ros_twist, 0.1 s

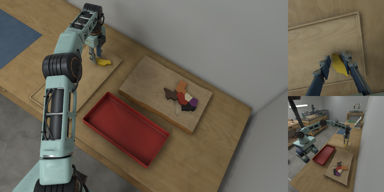R 617 343 42, -1 0 -100, 100 6 -1, 36. Base. Camera 54 -160 1015, 46 16 -87, 53 -84 12

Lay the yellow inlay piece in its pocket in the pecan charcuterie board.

twist: {linear: {x: 0.004, y: 0.002, z: -0.017}, angular: {x: 0.00, y: 0.00, z: 0.00}}
gripper: {position: 0.036}
cmd_vel: {linear: {x: 0.000, y: 0.000}, angular: {z: 0.00}}
